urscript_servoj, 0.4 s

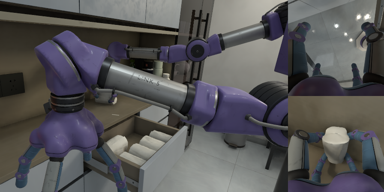R joints 60 12 28 21 -88 -18, 818 -471 186, 21 -23 -95, 81 58 4, 93, tips 0 -57 178, 55 1 178, 0 55 178, -55 -1 177. L joints 49 0 55 47 -131 137, 736 259 212, 0 0 -100, 0 -100 0, 195, tips 0 110 179, 110 0 179, 0 -110 179, -110 0 179. Camera 591 604 535, 1 -95 -30, -100 -3 7
servoj([1.0521, 0.2073, 0.4813, 0.3624, -1.5430, -0.3159]) # right
rq_move(134) # right
set_thumb([0.000, -0.057, 0.178]) # right
set_index([0.055, 0.001, 0.178]) # right
set_middle([0.000, 0.055, 0.178]) # right
set_ring([-0.055, -0.001, 0.177]) # right
servoj([0.8501, 0.0000, 0.9637, 0.8273, -2.2820, 2.3984]) # left
rq_move(0) # left
set_thumb([0.000, 0.110, 0.179]) # left
set_index([0.110, 0.000, 0.179]) # left
set_middle([0.000, -0.110, 0.179]) # left
set_ring([-0.110, 0.000, 0.179]) # left

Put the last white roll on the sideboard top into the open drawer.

servoj([1.0526, 0.2077, 0.4805, 0.3622, -1.5417, -0.3164]) # right
rq_move(165) # right
set_thumb([0.000, -0.046, 0.177]) # right
set_index([0.043, 0.000, 0.176]) # right
set_middle([0.000, 0.043, 0.176]) # right
set_ring([-0.043, 0.000, 0.176]) # right
